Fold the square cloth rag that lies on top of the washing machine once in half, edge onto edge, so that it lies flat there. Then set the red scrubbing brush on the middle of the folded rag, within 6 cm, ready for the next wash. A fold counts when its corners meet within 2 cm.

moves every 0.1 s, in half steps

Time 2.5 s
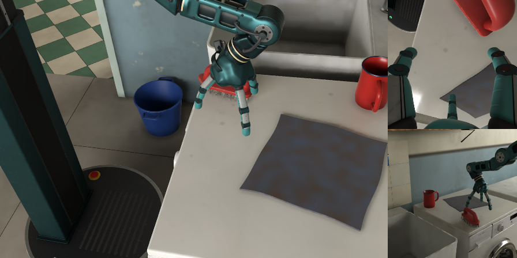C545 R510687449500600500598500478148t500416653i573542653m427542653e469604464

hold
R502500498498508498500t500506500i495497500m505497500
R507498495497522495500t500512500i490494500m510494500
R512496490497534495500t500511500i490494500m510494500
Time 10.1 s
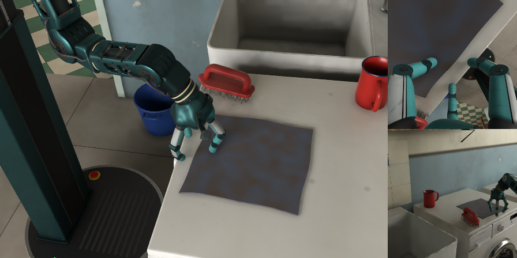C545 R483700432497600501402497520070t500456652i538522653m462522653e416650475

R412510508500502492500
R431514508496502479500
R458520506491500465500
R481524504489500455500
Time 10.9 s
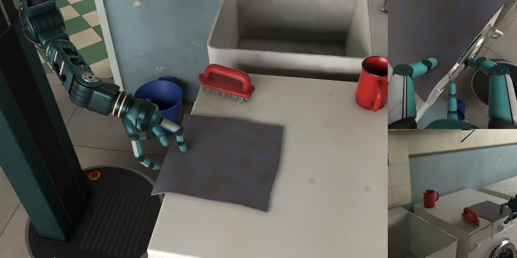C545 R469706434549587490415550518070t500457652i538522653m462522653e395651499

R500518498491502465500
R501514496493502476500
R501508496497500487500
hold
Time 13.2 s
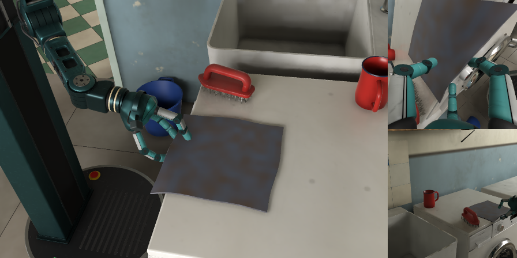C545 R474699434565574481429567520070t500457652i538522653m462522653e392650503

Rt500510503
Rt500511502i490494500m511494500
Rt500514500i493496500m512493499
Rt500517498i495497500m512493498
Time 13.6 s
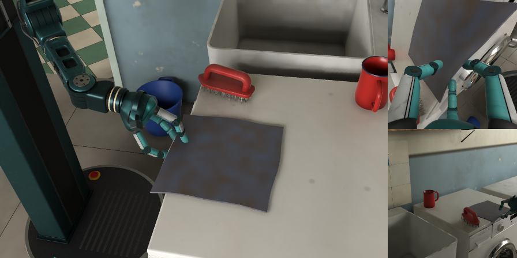C545 R474699434565574481429567520043t500471655i527515653m474515653e392650503

Rt500517497m512493498
Rt500517496m512493497
Rt500516495m511493496
Rm511493496
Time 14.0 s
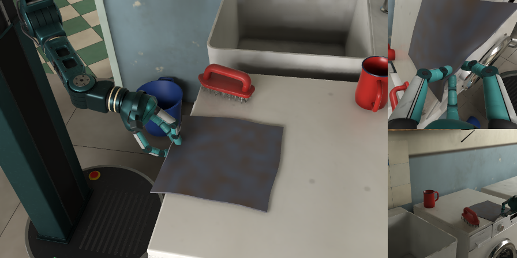C545 R474699434565574481429567520016t500493651i524514653m488507650e392650503

Rm511493496
Rm511493495
Rm512493494
Rm513493493
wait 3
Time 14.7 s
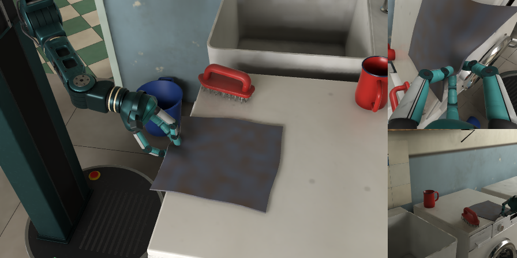C545 R474699434565574481429567520014t500494651i524514653m490506651e392650503

R511496496500482508500
R520494494502464519500
R522492490503456525500
R523492488503454527500
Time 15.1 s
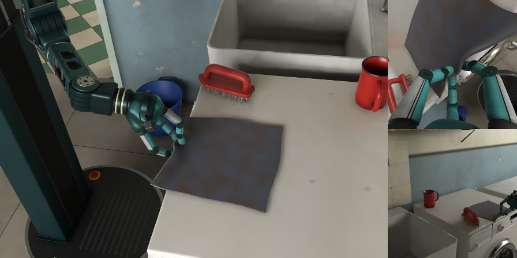C545 R477698434559581495419559505014t500494651i524514653m490506651e397651494

R525490489500458531500
R526488491499464536500
R530484494495472544500
R534482493492478549500
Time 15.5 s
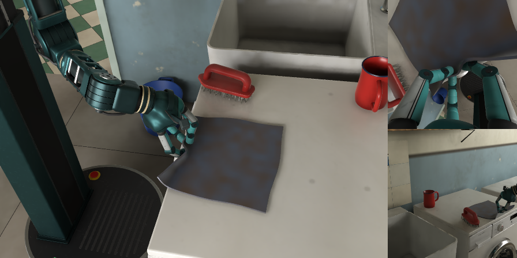C545 R482696432534594507408535480014t500494651i524514653m490506650e408651478

R543480489489486551500
R554478487487494551500
R561478484489498545500
R565478483490502537500
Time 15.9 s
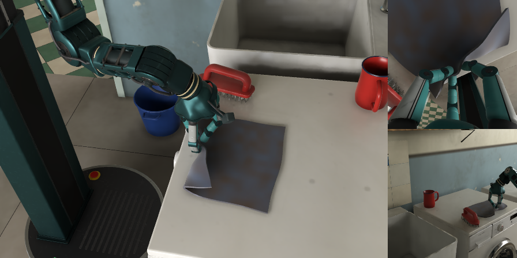C545 R492692429498600500404498473013t500494651i524514653m490506650e426646466

R567480483493508523500
R565484483496510511500
R552488486498508502500
R537492489498508500500
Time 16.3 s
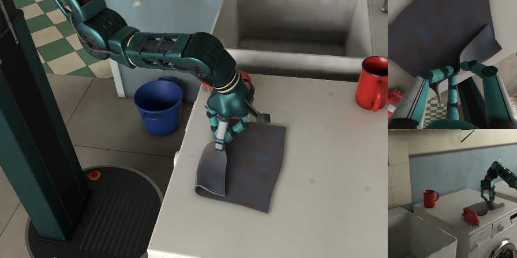C545 R505688425486599497403486479013t500493651i524514653m491505650e441637460

R520496492
R511498498500502498500
hold
hold
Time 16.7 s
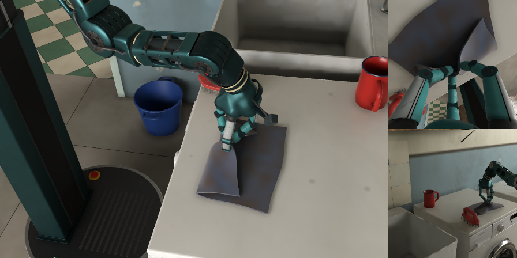C545 R508688425486599497403486481014t500492652i524514653m491505650e444636459

hold
hold
hold
hold
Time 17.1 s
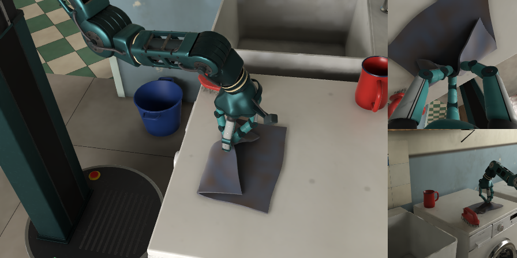C545 R508688425486599497403486481014t500492652i524514653m491505650e444636459

hold
hold
hold
hold
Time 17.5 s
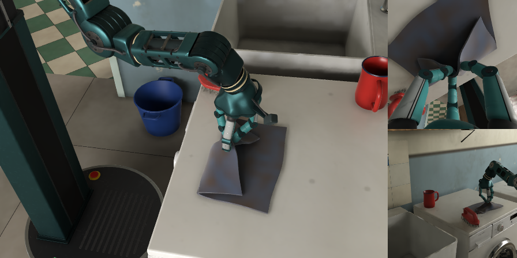C545 R508688425487599497403486481014t500492652i524514653m491505650e444636459

hold
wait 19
R518500493501506496500
R537500487502510492500
R548502485502512490500
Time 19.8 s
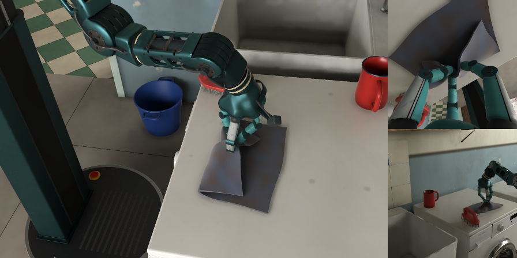C545 R512688423489599499402489485014t500492652i524514653m491505650e446634457

R550508486500512488500
R546514485500510488500
R544520487501508486500
R539526488501504486500
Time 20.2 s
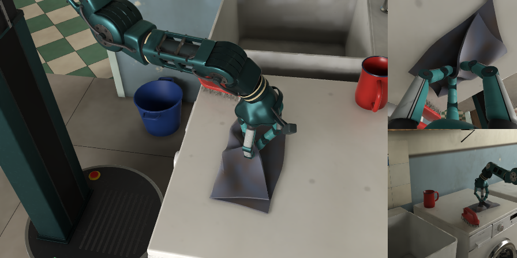C545 R522691420497600500400497492014t500492652i524514653m491505650e451629455

R533532490500502488500
R522528492500500490500
R513522497499500494500
R507514497499500496500
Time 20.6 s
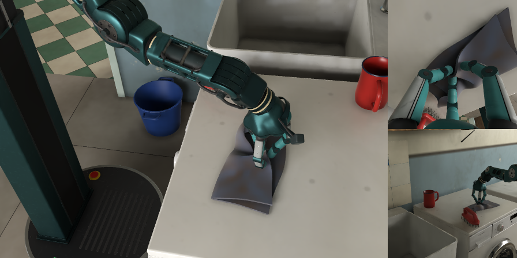C545 R528697419504600501400504493014t500492652i524514653m492505650e454626452

hold
R500506500
hold
R500504500
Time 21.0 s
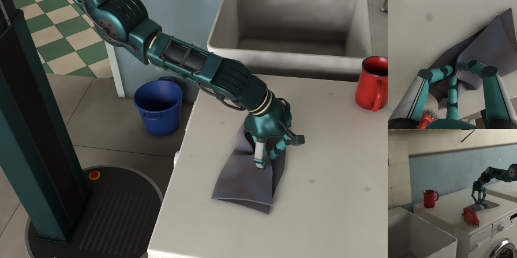C545 R528697419505600501400505493014t500492652i524514653m492505649e454625452

hold
R498500500
R498484500499500504500
R498468500498500508500
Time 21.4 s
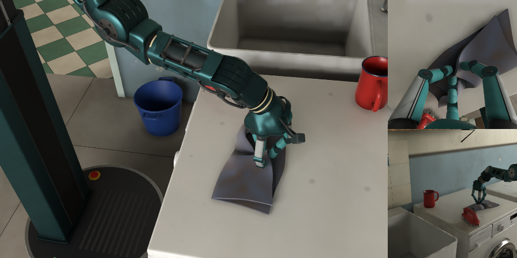C545 R528695419503600500400503493013t500492652i524514653m492505650e454626452

R500458500500500510500
R500456502500500510500
R500460502500500508500
R500468502498500508500
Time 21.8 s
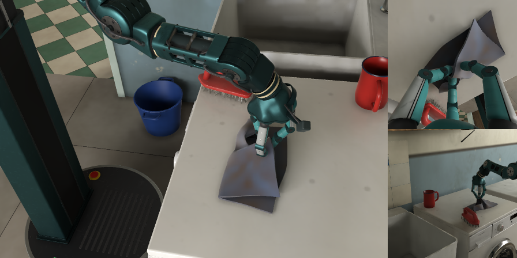C545 R528686419497600500400497493014t500491652i524514653m492505650e456624453

R500478500499500506500
R500488500
hold
hold
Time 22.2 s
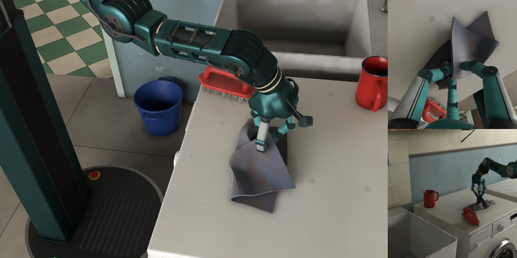C545 R528684419495600500400495493014t500491652i524514653m492505650e457623452

hold
hold
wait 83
R481506504500500508500
R463514511499500514500
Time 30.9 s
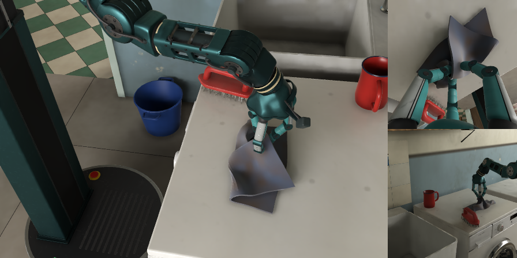C545 R525685419491600500401491493014t500491652i524514653m492505650e456623453

R454518515499500516500
R454518515498500518500
R454518515499502522500
R456518515499504526500
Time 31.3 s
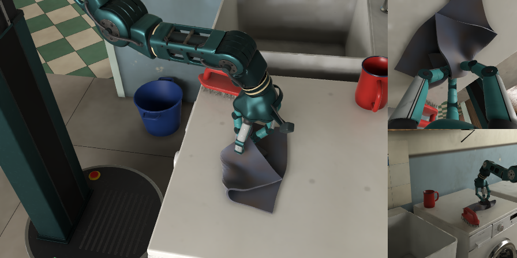C545 R514689423477597499403477494014t500491652i524514653m492505650e454627455

R465514511499504524500
R474510509500504518500
R485506505500502510500
hold
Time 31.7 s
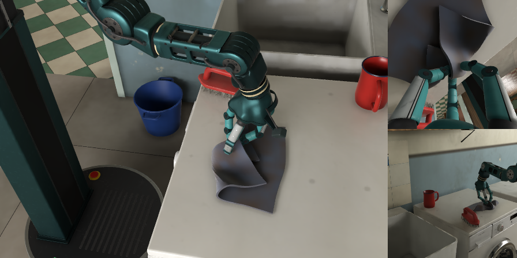C545 R509691424466594499406466497014t500491652i524514653m492505650e455627456

R498500502500500502500
hold
hold
hold
R483500505501500484500
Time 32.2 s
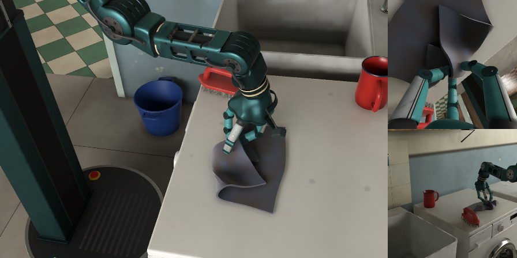C545 R509691424466594499406466497014t500491652i524514653m492505650e455627456

R463498509503498468500
R449498512502496460500
R442496514502496453500
R437500518502498449500
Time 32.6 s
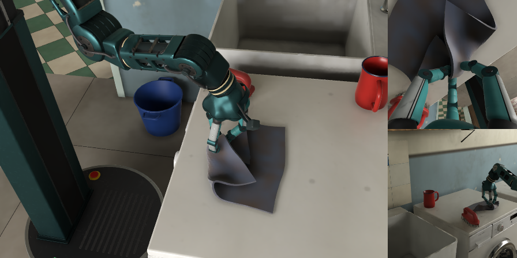C545 R501690426493600499400493494014t500491652i524514653m492505650e434642463

R435508519503502447500
R435514517503508447500
R435518517503512447500
R437522518500514449500
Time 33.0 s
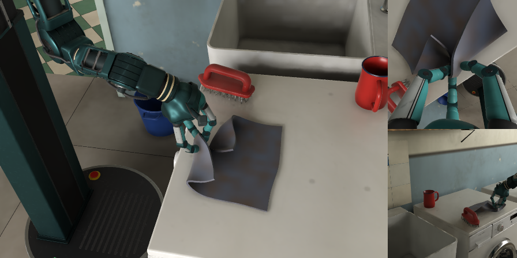C545 R488693430532595501405532499014t500491652i524514653m492505650e409651478

R439526518498520451500
R448526516496524458500
R459526512497522467500
R474520507497516477500
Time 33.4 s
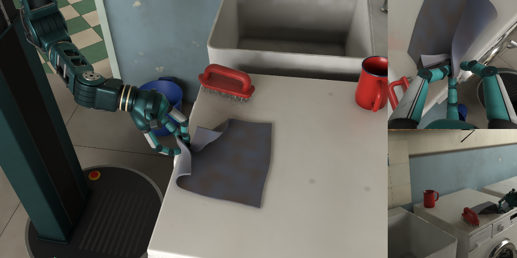C545 R478697433559580492420560511014t500490652i524514653m492505650e396651495

R485510503499510487500
R494504501
hold
R500502500500500500500
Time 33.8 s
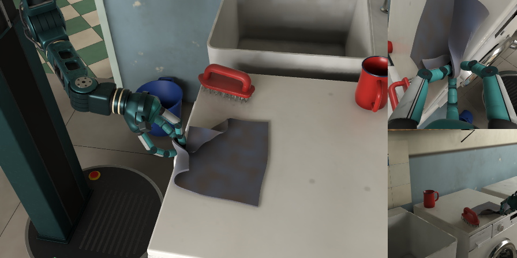C545 R476698434563577489424564514014t500490652i524514653m492504650e395651499

hold
hold
hold
hold
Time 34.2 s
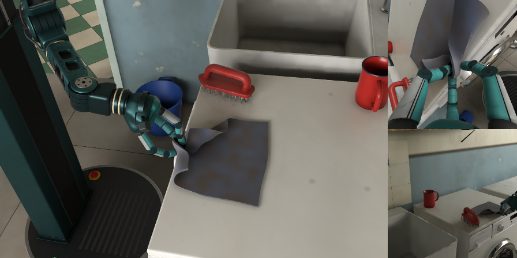C545 R476698434563577489425564513014t500490652i524514653m492504650e395651499

hold
hold
hold
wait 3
Rt500497499i510506500m495503502
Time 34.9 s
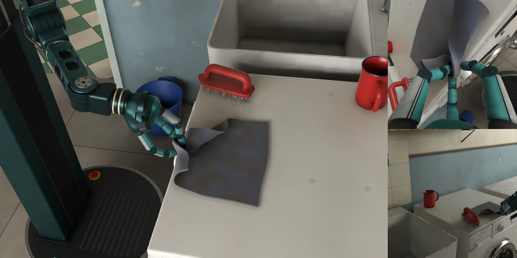C545 R476698434563577489425564514014t500490652i524514653m492504650e395651499

Rt500491498m492504500
Rt500491498i510506500m492504500
Rt500488500i506504499m492505500
Rt500484502i504502500m490506502
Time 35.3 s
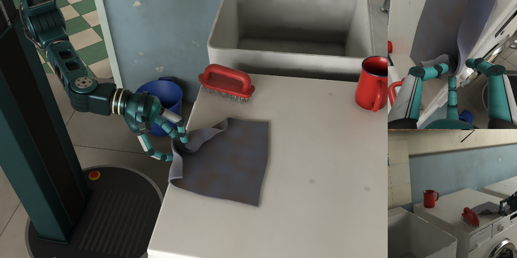C545 R476698434563577489424564514036t500480651i535520653m484509650e395651499

Rt500483502m489506502
Rt500483501m489507502
Rm489506501
Rm489506501
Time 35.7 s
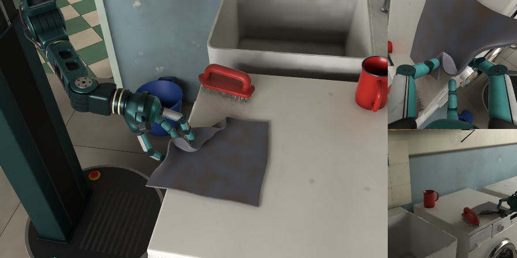C545 R476698434563577489424564514061t500459653i537521653m472516653e395651499

Rm492505500
hold
hold
hold
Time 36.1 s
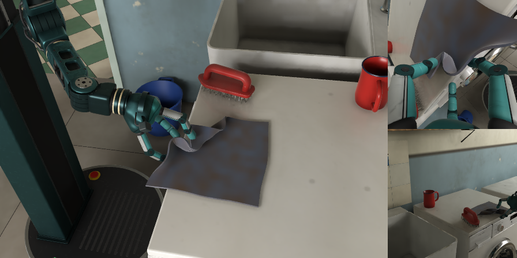C545 R476698434563577489424564514068t500458653i537521653m464521653e395651499

hold
hold
hold
R485506503498502498500
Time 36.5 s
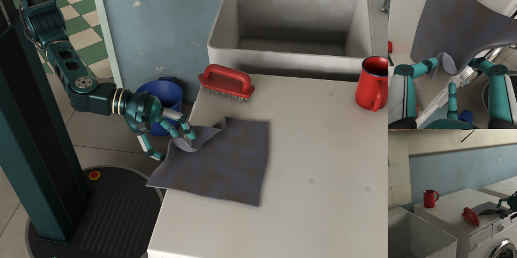C545 R476698434563577489425564513068t500458653i537521653m464521653e395651499

R470512506499504496500
R465514509
R465514509500504498500
R472512506498504498500
